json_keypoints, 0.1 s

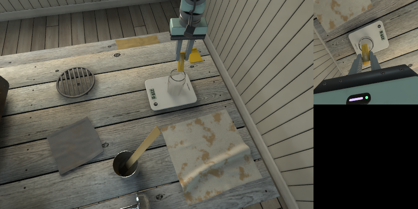R 588 -240 223, -1 -3 -100, -99 17 0, 24. Camera 370 -664 726, 14 44 -89, 97 -24 3
{"arm": {"points": [588.5, -236.3, 343.2, 609.4, -243.8, 223.3, 566.0, -236.6, 223.3]}}

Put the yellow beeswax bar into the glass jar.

{"arm": {"points": [582.8, -252.2, 342.1, 602.1, -247.2, 222.3, 564.7, -243.7, 222.3]}}
